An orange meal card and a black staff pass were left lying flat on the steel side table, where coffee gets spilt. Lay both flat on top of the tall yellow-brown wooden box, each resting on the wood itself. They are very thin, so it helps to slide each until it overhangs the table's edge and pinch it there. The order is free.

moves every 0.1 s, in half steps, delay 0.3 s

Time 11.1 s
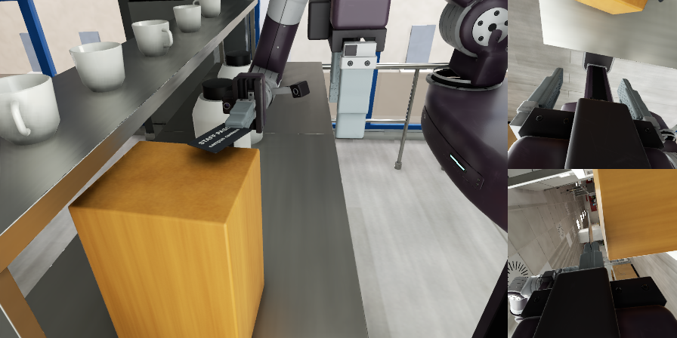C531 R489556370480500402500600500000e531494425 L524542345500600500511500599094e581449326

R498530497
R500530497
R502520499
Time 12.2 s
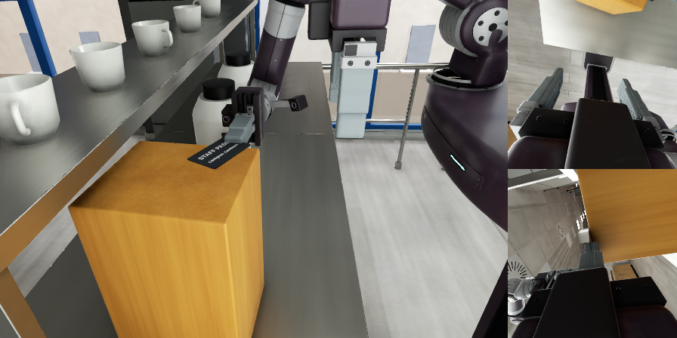C531 R489562370480500402500600500000e529499425 L524542345500600500511500599094e581449326

R503496505
R505492528506500498500
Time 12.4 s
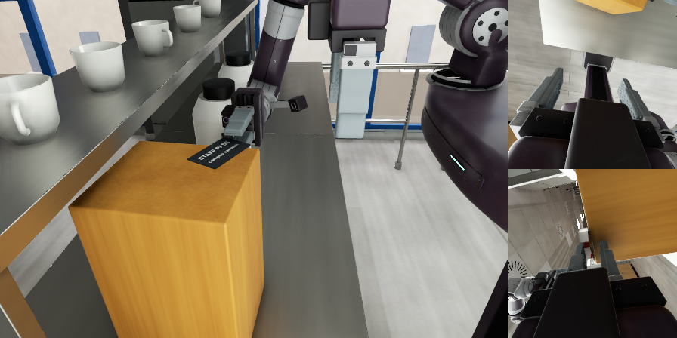C531 R489562370481500402500600500040e528500425 L524542345500600500511500599094e581449326

R509484550512500496500
R508458539519500496500
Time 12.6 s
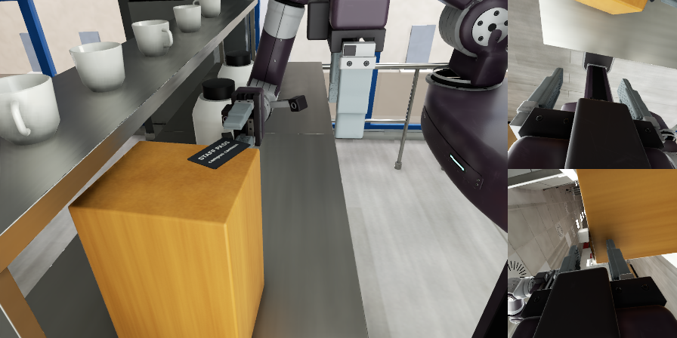C531 R489562370480500402499600500046e529499425 L524542345500600500511500599094e581449326

R503436508525500494500
R494442470528498495500
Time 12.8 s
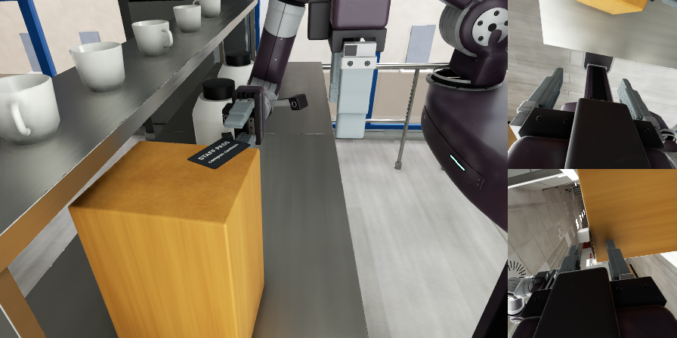C531 R489562372480502402500600502046e529498426 L524542345500600500511500599094e581449326

R484466443527498496500
R476492429522498497500
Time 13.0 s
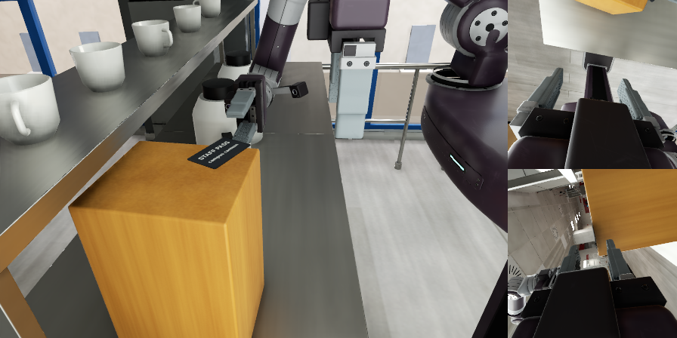C531 R490560376480506402501600506046e532492429 L524542345500600500511500599094e581449326

R472506429518500497500
R484518453510502497500
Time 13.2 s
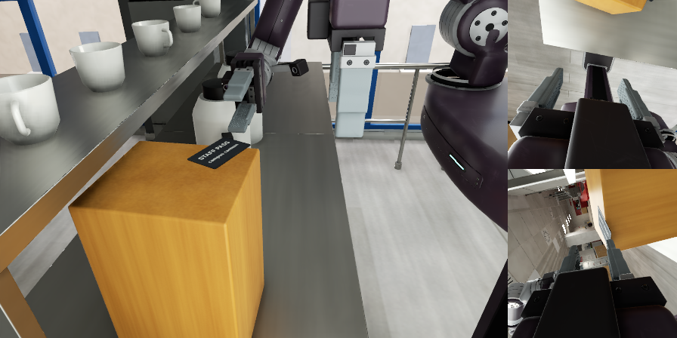C531 R489552375480518404504598518046e537483426 L524542345500600500511500599094e581449326

R494522477
R501514487
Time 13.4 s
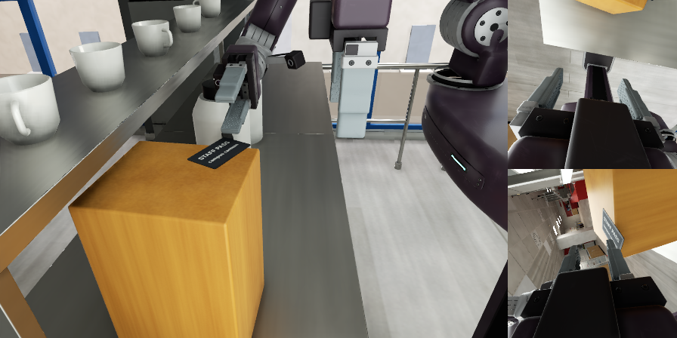C531 R486551367481527405505596526046e538481421 L524542345500600500511500599094e581449326

R499504481
R496504471
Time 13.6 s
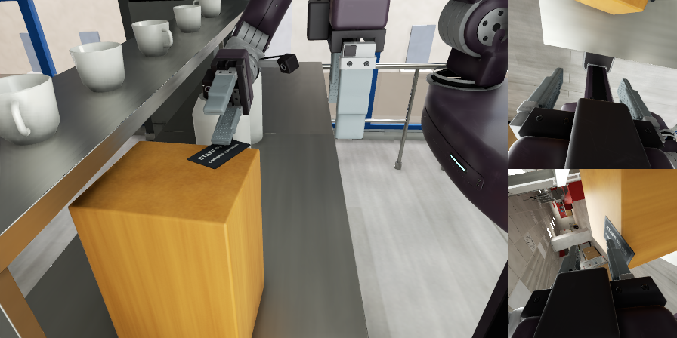C531 R484553361481531407506595530046e538481417 L524542344500600500511500599094e581449327

R495504465
R493504463
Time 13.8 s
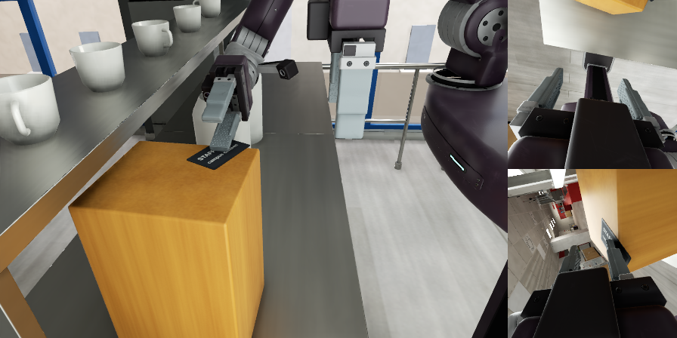C531 R483554360481531407506595530046e537482416 L524542345500600500511500599094e581449326

R493504463
R497504465
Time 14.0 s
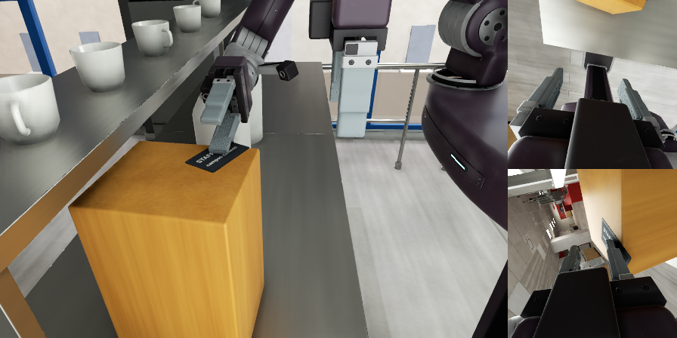C531 R483554358481531407506595530045e537482415 L524541345500600500511500599094e581449327

R500502468
R502490482
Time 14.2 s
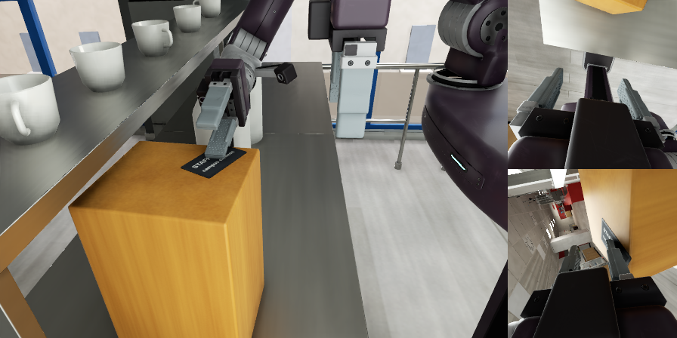C531 R482554354481531407506595531045e537483413 L524542345500600500511500599094e581449327

R507474495
R530452518
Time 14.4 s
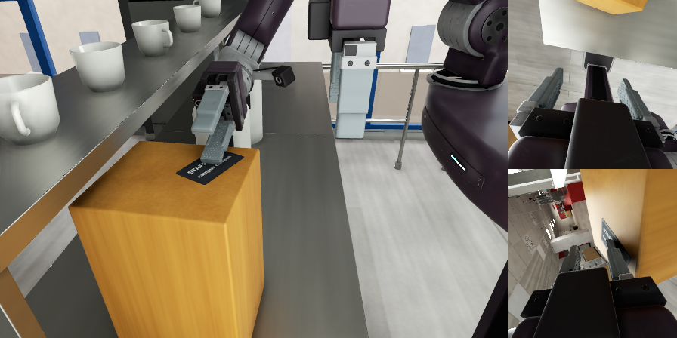C531 R481554351481531407506595530045e536483411 L524542345500600500511500599094e581449327

R551442535
R545458529
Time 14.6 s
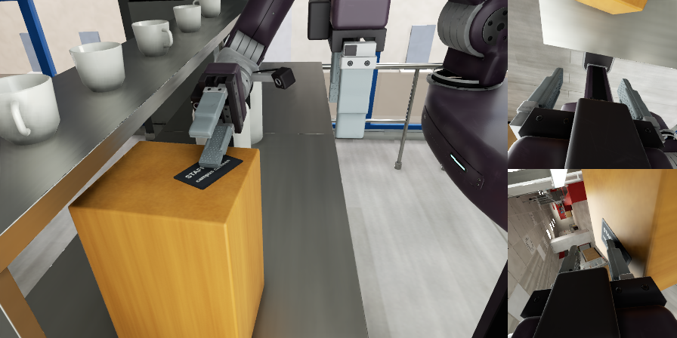C531 R481554349481531407506595530046e537483409 L524542345500600500511500599094e581449327

R521482512500498500500
hold
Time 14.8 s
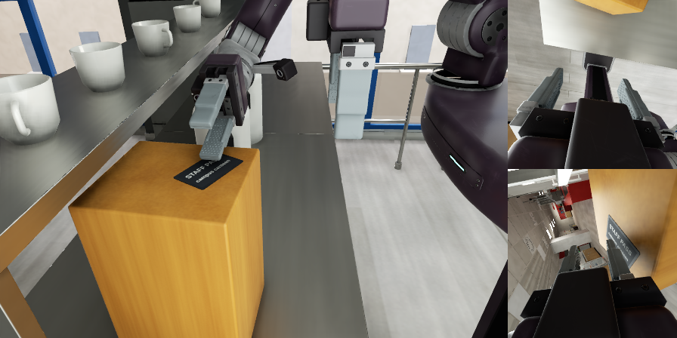C531 R483549350481531407506595531046e540479410 L524542344500600500511500599094e581449326

hold
hold
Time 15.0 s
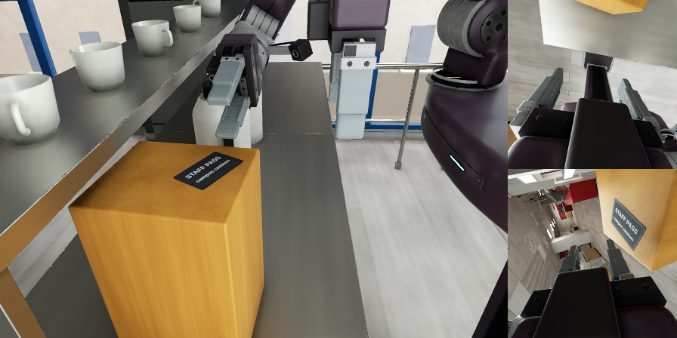C531 R488544353480531407506595530046e544474412 L524542345500600500511500599094e581449326

hold
R507498503
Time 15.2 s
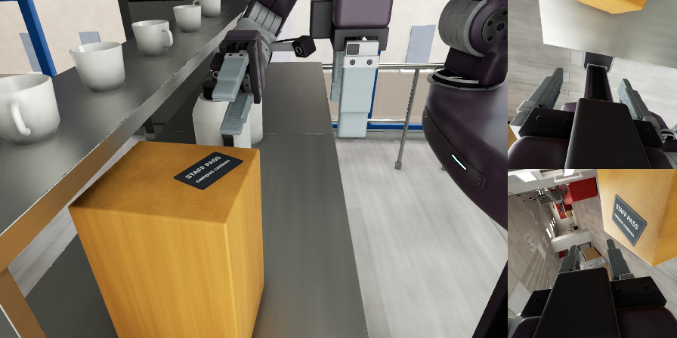C531 R489544353481531407506595531046e544474412 L525541345500600500511500599094e581449326

hold
hold
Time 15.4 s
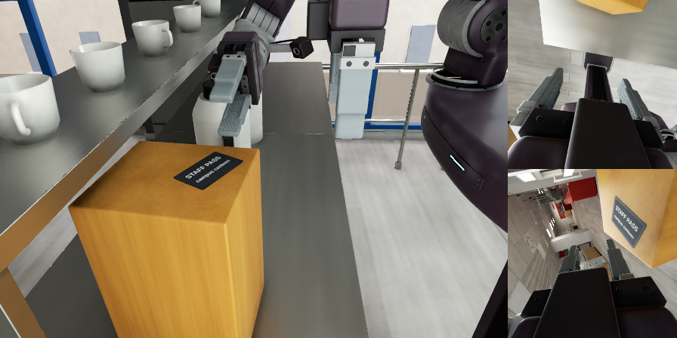C531 R488544353481531407506595531046e544474412 L524542345500600500511500599094e581449326

hold
R497502534503506500476
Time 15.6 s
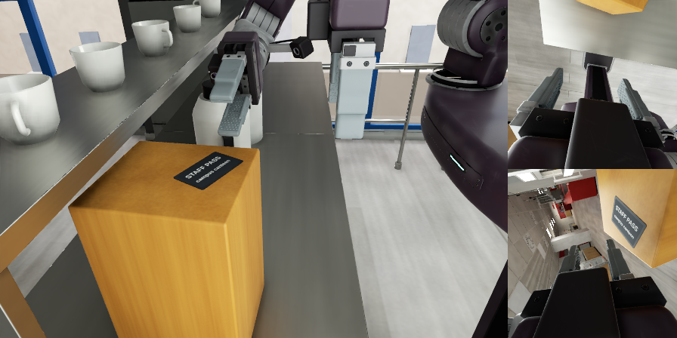C531 R488544353481531407506595531046e544474412 L524542345500600500511500599094e581449326

R490508569504514499500
R483522593508524497500
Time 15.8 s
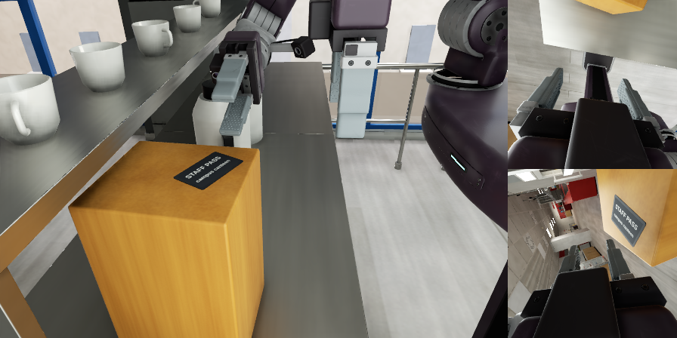C531 R489544353481531407506595531046e544474413 L524542345500600500511500599094e581449326

R473542597510530497500
R467564585512532496500
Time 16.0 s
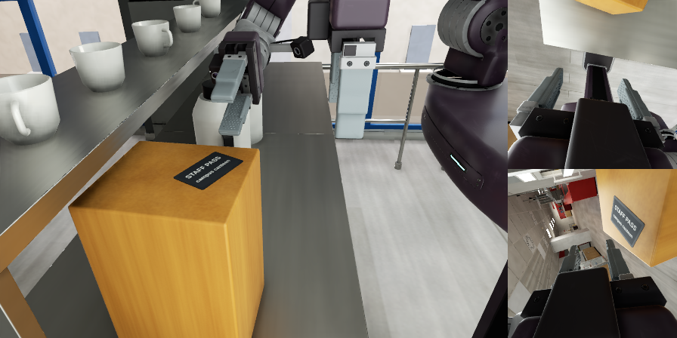C531 R488545355480532407507595531032e544474414 L524542344500600500511500599094e581449327

R463586565512532496500
R459602546511532495500
